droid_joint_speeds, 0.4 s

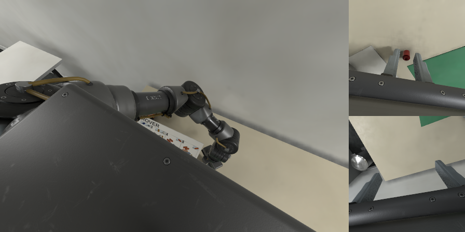R joints -4 136 1 124 -58 34 136, 357 -478 549, 0 0 -100, 0 100 0, 110. L joints 57 -14 -120 70 -62 -19 -38, 317 -42 29, -7 5 -100, -56 -83 0, 29. Torso joints 884. Base. Head 32 62. Camera 105 34 831, 40 25 -88, 53 -85 0

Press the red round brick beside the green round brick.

[0.00, 0.00, 0.00, 0.00, 0.00, 0.00, 0.00, 0.00, -0.09, 0.02, 0.08, -0.10, -0.02, -0.07, -0.13, 0.73, 0.001, 0.000, 0.000, 0.000, 0.00, 0.00]
